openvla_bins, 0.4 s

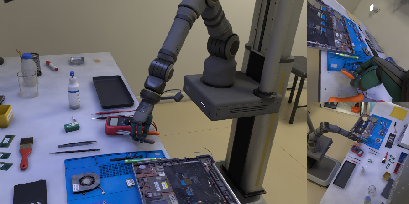R -36 110 942, -4 90 44, -59 34 -73, 7, tips 13 28 104, 19 47 106, 3 48 105. Camera 552, 4 -90 -44

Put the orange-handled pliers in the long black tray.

129 117 123 128 128 128 0 128 128 128 128 128 128 128 128 128
